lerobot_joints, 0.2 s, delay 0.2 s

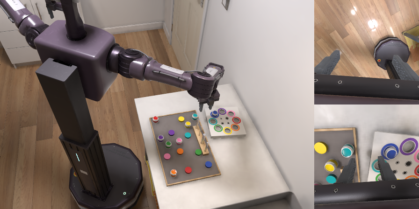R joints 73 93 -102 95 -61 -2 -127, 323 -538 95, 0 0 -100, 62 -78 0, 46. L joints -20 124 16 103 -74 29 118, 436 422 343, 0 0 -100, 0 -100 0, 110. Torso joints 821. Base. Camera -688 -643 1302, 59 23 -77, 38 -92 2
{"right_j1.pos": 72.8, "right_j2.pos": 93.5, "right_j3.pos": -101.6, "right_j4.pos": 94.9, "right_j5.pos": -61.1, "right_j6.pos": -1.6, "right_j7.pos": -127.4, "right_grip.pos": 42, "left_j1.pos": -20.4, "left_j2.pos": 123.7, "left_j3.pos": 16.1, "left_j4.pos": 103.1, "left_j5.pos": -74.4, "left_j6.pos": 28.6, "left_j7.pos": 118.0, "left_grip.pos": 100, "t1.pos": 821.2, "forward.pos": 0.0, "left.pos": 0.0, "turn_left.pos": 0.0}

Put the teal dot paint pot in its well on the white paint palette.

{"right_j1.pos": 69.7, "right_j2.pos": 95.5, "right_j3.pos": -104.4, "right_j4.pos": 103.8, "right_j5.pos": -55.5, "right_j6.pos": -5.8, "right_j7.pos": -117.7, "right_grip.pos": 42, "left_j1.pos": -20.4, "left_j2.pos": 124.0, "left_j3.pos": 16.2, "left_j4.pos": 102.9, "left_j5.pos": -74.6, "left_j6.pos": 29.0, "left_j7.pos": 117.8, "left_grip.pos": 100, "t1.pos": 818.6, "forward.pos": -0.1, "left.pos": 0.1, "turn_left.pos": 0.0}
